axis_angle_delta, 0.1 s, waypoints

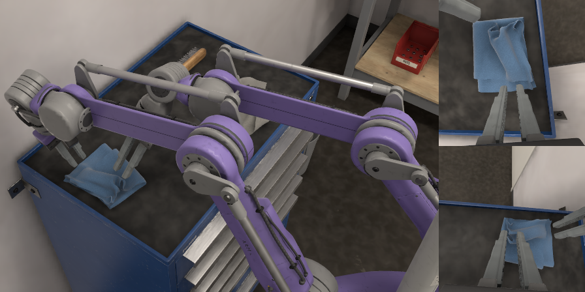R 329 475 1057, -15 48 -86, 75 63 22, 16. L 406 579 1023, 9 -19 -98, -62 75 -21, 15. Camera -391 416 1974, 63 -13 -77, -18 -98 2

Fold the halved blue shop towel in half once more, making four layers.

right position: -0.1 -0.9 0.1; rotation: 0.56 -0.58 -0.59 0.6
left position: 0.0 0.0 0.0; rotation: 0.15 -0.16 -0.98 1.3
